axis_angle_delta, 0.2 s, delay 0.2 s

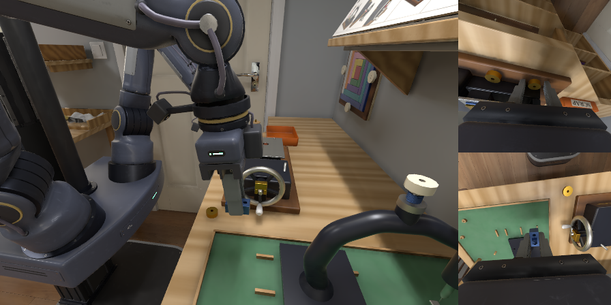R 485 -205 133, 13 0 -99, 1 100 0, 17. L 450 185 37, 49 9 -87, -19 98 0, 38. Base. Camera 515 -451 335, -15 89 -44, 99 16 -1

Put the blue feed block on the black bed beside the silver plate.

right position: 3.0 8.4 3.4; rotation: 0.31 0.71 0.64 0.1; gripper: 0.0
left position: -1.6 -0.1 3.2
base: 0.0 0.0 0.0
